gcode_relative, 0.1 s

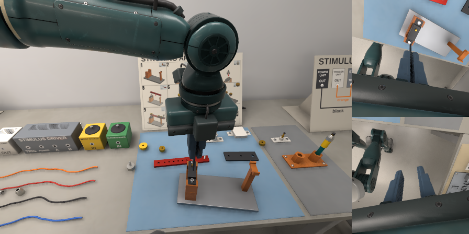R 179 -396 1080, -1 0 -100, 30 -95 0, 26. L 331 -70 1044, 1 0 -100, 4 -100 0, 3. Base. Head -6 37. Camera 116 -9 1301, 79 -8 -61, -10 -100 0

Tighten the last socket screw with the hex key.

T2 G91 G1 X-1.1 Y0.5 Z-2.8 A0.1 B0.2 C9.3 S0.0
